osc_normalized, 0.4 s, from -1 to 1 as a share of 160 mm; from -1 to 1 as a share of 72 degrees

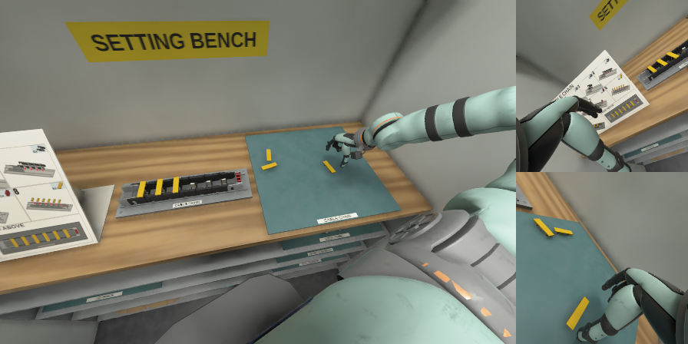R 364 -502 74, 0 0 -100, 100 -9 0, 47, tips 13 -1 105, 12 80 105, 6 36 62. L 322 339 265, -1 0 -100, -100 -1 1, 81, tips 13 10 103, 18 -89 104, 3 -90 105. Base. Head -29 47. Camera 105 -39 542, 53 -33 -78, -48 -87 4

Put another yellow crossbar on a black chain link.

[0.002, -0.006, -0.016, 0.000, 0.000, 0.000, -0.17, 0.000, 0.000, 0.000, 0.000, 0.000, 0.000, 0.000, 0.000, 0.000, 0.002, -0.002, 0.000, 0.000, 0.000, 0.000, -1.00, 0.000, 0.000, 0.000, 0.000, 0.000, 0.000, 0.000, 0.000, 0.000, 0.000, 0.000, 0.000, 0.000, 0.000]
